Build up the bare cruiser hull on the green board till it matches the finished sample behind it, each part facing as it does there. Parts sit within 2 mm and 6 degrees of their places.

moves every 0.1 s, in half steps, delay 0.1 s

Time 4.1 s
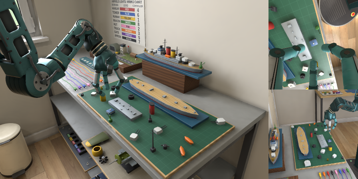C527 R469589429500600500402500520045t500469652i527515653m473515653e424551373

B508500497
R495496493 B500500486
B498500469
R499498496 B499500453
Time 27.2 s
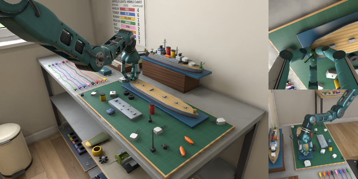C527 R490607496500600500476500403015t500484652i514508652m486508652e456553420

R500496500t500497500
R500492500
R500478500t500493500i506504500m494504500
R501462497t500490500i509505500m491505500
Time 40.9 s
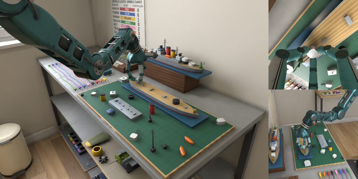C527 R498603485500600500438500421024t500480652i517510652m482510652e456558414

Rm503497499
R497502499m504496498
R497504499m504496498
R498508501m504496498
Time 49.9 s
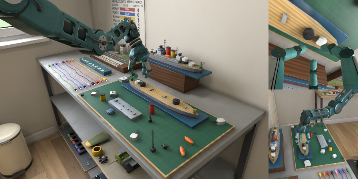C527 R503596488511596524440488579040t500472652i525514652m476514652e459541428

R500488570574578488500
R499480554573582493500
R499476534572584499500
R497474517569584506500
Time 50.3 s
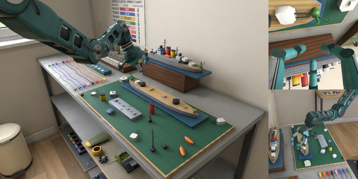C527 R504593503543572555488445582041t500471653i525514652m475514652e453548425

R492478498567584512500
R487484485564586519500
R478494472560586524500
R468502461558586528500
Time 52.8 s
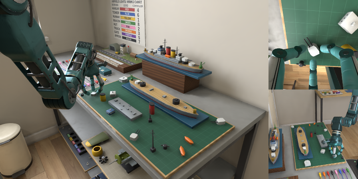C527 R440613474500600500517500402037t500474653i523514652m477513652e433575394

R500506500t500505500i496498500m504498500
Rt500505500i496498500m504498500
Rt500505500i496498500m504498500
Rt500502499i498499499m502499499
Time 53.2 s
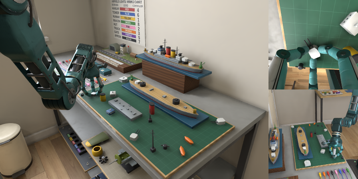C527 R440615474500600500518500402026t500480653i519511652m481511653e433575394

Rt500503498i497498498m503498498
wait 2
R507480500501498497500
R523460501500492490500
R568448507501476470500
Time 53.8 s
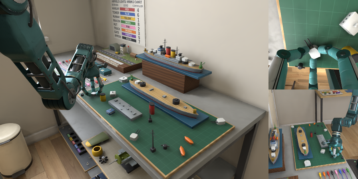C527 R441613474501600500518500402025t500481652i519511652m481511652e433575394

R616446510500460447500
R654450512494446429500
R672454517490436419500
R668452518485432418500
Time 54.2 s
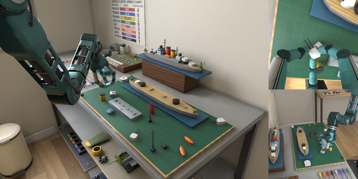C527 R464602476535593504542488410025t500481652i519511652m481511652e437573399

R657444520478430418500
R640440520472430420500
R626440520467428423500
R609444517460428428500
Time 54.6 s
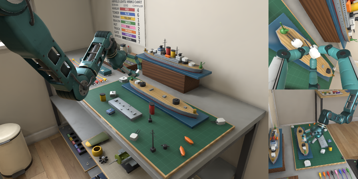C527 R500590480576561522561444444025t500481652i519511652m481511652e443570401

R595450517453428433500
R580462513450426438500
R568474507444426444500
R557488497439426447500
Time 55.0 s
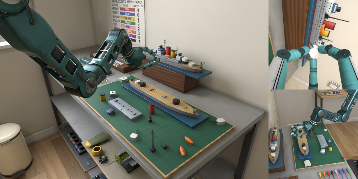C527 R521579484580533551539408499025t500481652i519511652m481511652e451568402

R548502489435428452500
R541516474433428459500
R536526458429428464500
R534534440424428470500
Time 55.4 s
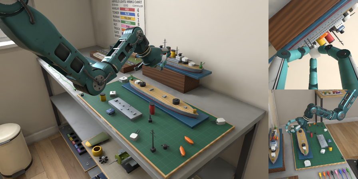C527 R532579482556538573491415551025t500481652i519511652m481511652e459565401

R533540421421428477500
R531544401420430482500
R529542383419432488500
R528534364416432497500
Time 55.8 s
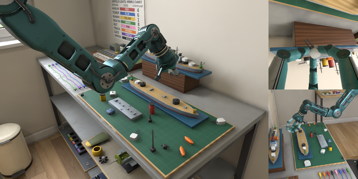C527 R538588465528572564444458571025t500481652i519511652m481511652e467562399

R530526353417434504500
R525532356425442508500
R521540372435452508500
R512544419459470507500
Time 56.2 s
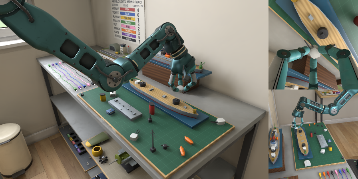C527 R543596434505598520414494550025t500481652i519511652m481511652e474560395

R504542463481486504500
R500528490493496500500
R500512500
hold
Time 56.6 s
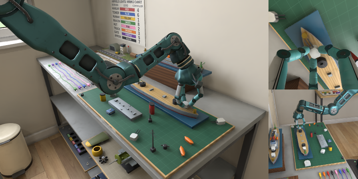C527 R545604421500600500407500538025t500481652i519511652m481511652e475560393

R498500501t500501500i496499499m504499499
Ri496499499m504499499
Ri496499499m504500499
Ri496499498m503500499
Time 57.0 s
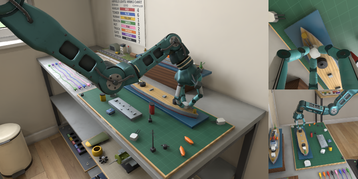C527 R545604422500600500407500538025t500481653i519511652m482511652e474561393

Rt500502499i496499498m503500499
R500498500498502501500i496499499m503500499
Ri496499499m504499499
R500502500i496499499m504499499
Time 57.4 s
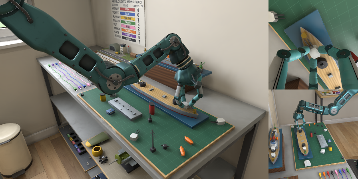C527 R545604422500600500408500538025t500481652i519511652m481511652e474560393

R500506500i496499499m504500499
R500508500i496499499m504500499
R500510500i496499499m504500499
R500510500i496499498m504500498
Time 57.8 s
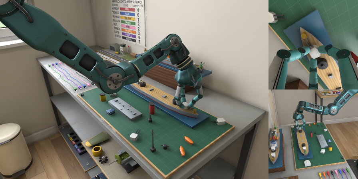C527 R545605422500600500408500539025t500481652i519511652m481511652e475560393

R500506500i496499498m504500498
Ri496499499m504500499
Ri496499499m504500499
Ri496499499m504500499
Rt500501500i497499499m503500499
Ri499500500m501500500
R500500500t500499500i501500500m499500500
R500498500i501501500m499501500
Rt500498500i502501500m498501500
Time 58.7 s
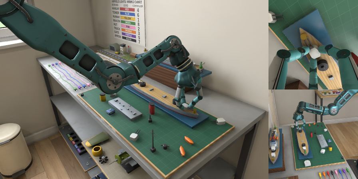C527 R545606422500600500408500539027t500480653i520511652m481511652e474560393

Rt500497500i502501500m498501500
Rt500494500i503502500m497502500
R500496500i502501500m498501500
R500492500
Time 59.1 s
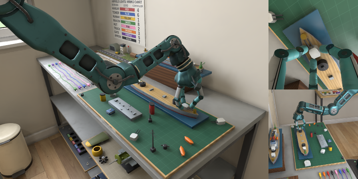C527 R545606422500600500408500539034t500475653i522513652m478513652e474560393

R503482498500498500500
R513472494500494500500t500498500i502501500m498501500
R538470481502482499500
R565476465502468499500
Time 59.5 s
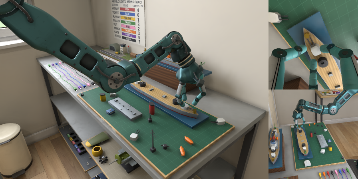C527 R547602421500600500406500535038t500473653i524514652m477513652e476560393

R593488448500454500500
R608502442500446500500
R600528448502450499500
R576550459502460499500
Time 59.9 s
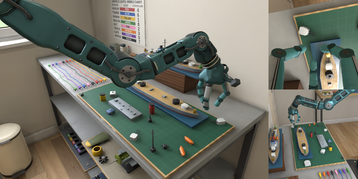C527 R567600410499600500400499502040t500472653i525514652m476514652e487552387

R542552476501478497500
R516538491502492496500
R504522499
hold
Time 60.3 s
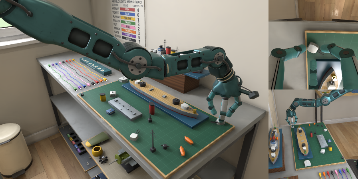C527 R575610406500600500401500487040t500472653i525514652m476514652e495544384

R500500500500500500500
hold
hold
R498510501
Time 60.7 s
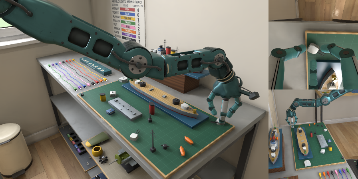C527 R575610405500600501401500487040t500472653i525514652m476514652e495544383

R498518501499498498500t500503500i498499500m502499500
R500520500t500505500i496498500m504498500
R500520500t500505500
R500512500t500505500i496498500m504498500
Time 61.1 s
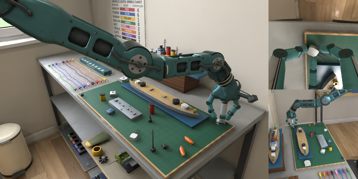C527 R575614406501600500401501486034t500476653i522513652m478513652e495544384

R500506500t500505500i496498500m504498500
Rt500505500i496498500m504498500
Rt500505500i496498500m504498500
Rt500502499i498499499m502499499
Rt500503498i496498498m503498498
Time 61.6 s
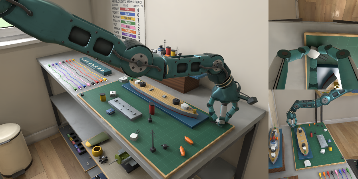C527 R575615406501600500401501486025t500481653i519511653m482511653e496543384

hold
Rt500502499
R500498500
R500482500500502500500
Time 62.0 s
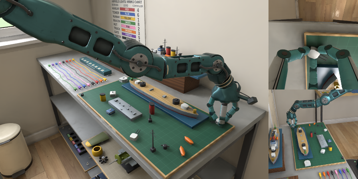C527 R575615406501600500401501486024t500482652i518511652m482510652e496543384

R499462503501508497500
R501432512503532493500
R500412522506558491500
R500430532511582488500
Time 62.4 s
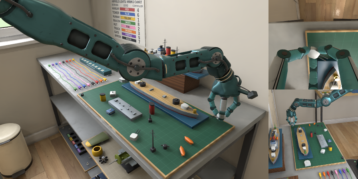C527 R575607406503600501400503496024t500481652i518511652m482510652e493546384

R499464537516598484500
R497488538522604482500
R496496537526606482500
R491500533533604484500
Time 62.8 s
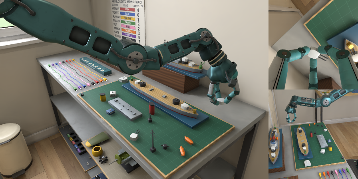C527 R575597414517598507421509561024t500481652i518511652m482510652e492544393

R488500532538602488500
R483500531543600495500
R479498526543600499500
R473500524545598505500
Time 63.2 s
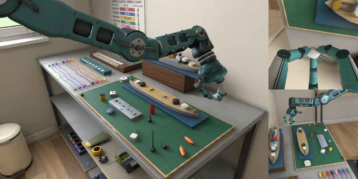C527 R573597421534593514486490599024t500481652i518511652m482510652e493536399

R470498523546594510500
R466500518549586508500
R466500514551580504500
R459502511556578503500
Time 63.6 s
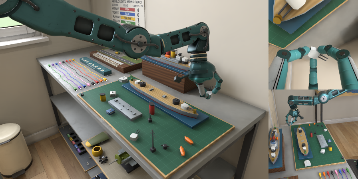C527 R567597426542589519551460576024t500482652i518511652m482510652e494537398

R453500513563580503500
R445502511566584511500
R441500509563586524500
R439498510554588540500
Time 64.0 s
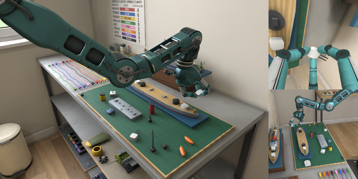C527 R557597429553581526581443512024t500482652i518511652m482510652e483555389

R438498509542590554500
R441498509524588566500i496499499
R446498510504586573500i496499499
R460504508489568568500i496499499
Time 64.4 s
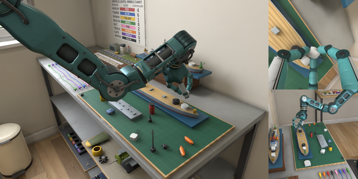C527 R543597431537591520579480443024t500482652i518511652m482510652e478561385

R478516508480540555500i496499498
R492518503482516537500i496499498
R497510499490506517500i496499499
R499504498i497499499
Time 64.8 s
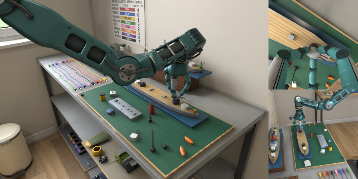C527 R537600432501600501559500419024t500482652i518510652m482510652e487551390

Ri496499499
Ri496499499
Ri496499499m504499499
Ri496499499m504499499
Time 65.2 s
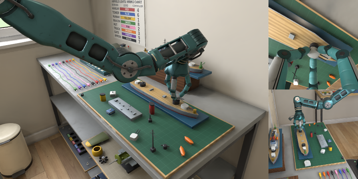C527 R536600432499600500558500419024t500482652i518511652m482510652e488550390

Ri496499498m504499499
R500502500501498497500i496499498m504499499
R500506500i496499498
R498510501i496499498
